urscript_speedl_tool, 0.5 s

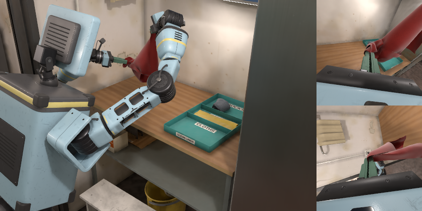R -24 434 1543, -39 43 81, 34 89 -30, 2. L -178 640 1686, 93 27 24, 24 0 -97, 3. Base. Camera 969, 0 47 88, 100 0 0

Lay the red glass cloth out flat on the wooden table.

speedl(in_tool([0.000, 0.000, 0.000, 0.00, 0.00, 0.00]), a=5) # right
rq_move(254) # right
speedl(in_tool([-0.007, 0.002, -0.006, 0.00, 0.00, 0.00]), a=5) # left
rq_move(186) # left
set_base([0.000, 0.000, 0.000])
